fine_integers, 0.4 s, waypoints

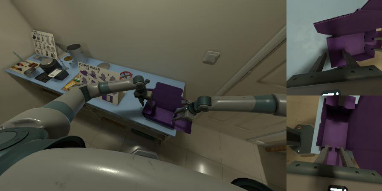R 471 -166 79, 7 34 -94, 98 -18 1, 47. L 516 65 86, -1 -24 -97, -17 -96 24, 68. Base. Head 12 54. Camera 123 15 765, 58 12 -81, 21 -98 0
47143,-16558,7874,-22222,-18538,-4023,4670,51567,6464,8595,28892,-2519,214,6752,0,0,0,2088,9413

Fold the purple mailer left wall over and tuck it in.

46811,-16608,6578,-22331,-18623,-3792,4521,51637,5361,8275,27920,-2541,58,4347,6,-10,-1,2063,9401
